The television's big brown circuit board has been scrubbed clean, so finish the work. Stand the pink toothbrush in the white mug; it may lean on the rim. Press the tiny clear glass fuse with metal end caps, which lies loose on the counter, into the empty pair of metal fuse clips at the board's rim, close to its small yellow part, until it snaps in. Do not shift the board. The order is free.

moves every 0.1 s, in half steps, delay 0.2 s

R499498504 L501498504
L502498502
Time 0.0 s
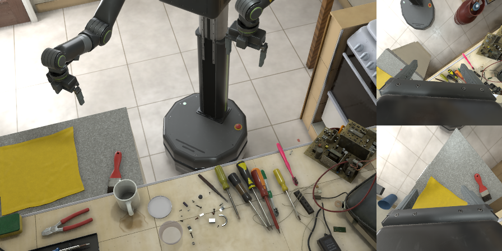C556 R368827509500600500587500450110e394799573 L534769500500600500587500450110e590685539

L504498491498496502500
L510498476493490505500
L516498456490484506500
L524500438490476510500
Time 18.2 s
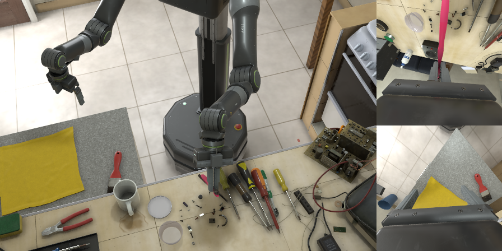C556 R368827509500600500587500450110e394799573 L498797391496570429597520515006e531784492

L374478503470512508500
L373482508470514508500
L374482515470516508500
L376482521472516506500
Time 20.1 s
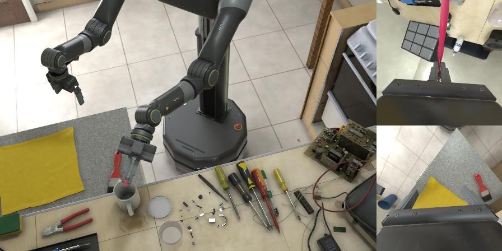C556 R367827509500600500587500450110e394799573 L440789395471530409593530480006e500788503

L502530509
L499550512
L496564516
L496572518
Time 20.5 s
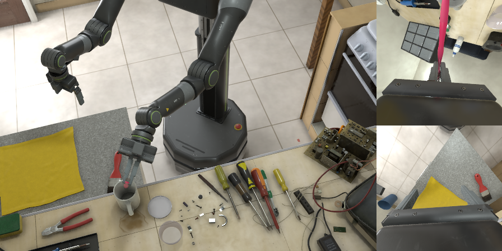C556 R367827509500600500587500450110e394799573 L440794396471530409593530480006e500790504

L498570516
L499556514
L499544512
L502524509
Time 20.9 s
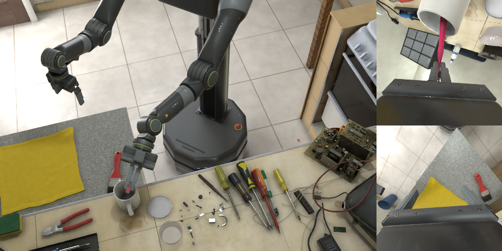C556 R367827509500600500587500450110e394799573 L438810398471530409593530480006e499794508

L503510507500500500528
hold
L505500505
hold
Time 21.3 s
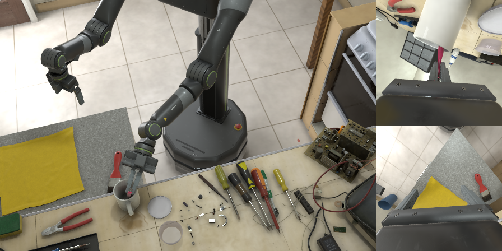C556 R367827509500600500587500450110e394799573 L438815399471530409593530480006e498794508

hold
hold
hold
hold
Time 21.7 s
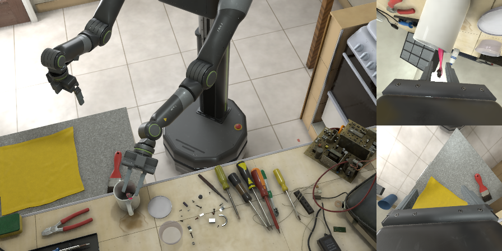C556 R367827509500600500587500450110e394799573 L438816399471530409593530480034e498794508

hold
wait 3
L505494505
hold
hold
